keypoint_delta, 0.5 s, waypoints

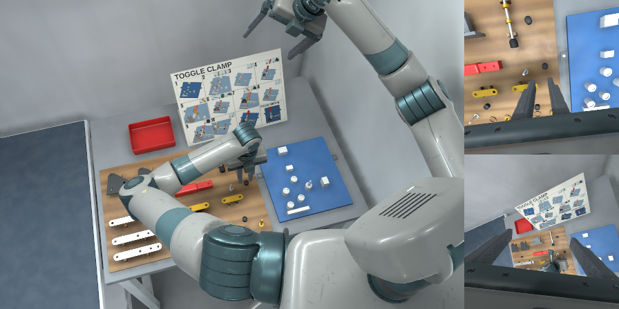R 93 735 777, -39 87 29, 88 45 -14, 128. L 32 1195 607, 0 100 0, 97 0 26, 26. Camera 1292, -1 86 51, 100 1 0

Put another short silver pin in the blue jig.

R500500500 L452529499500499500500499500
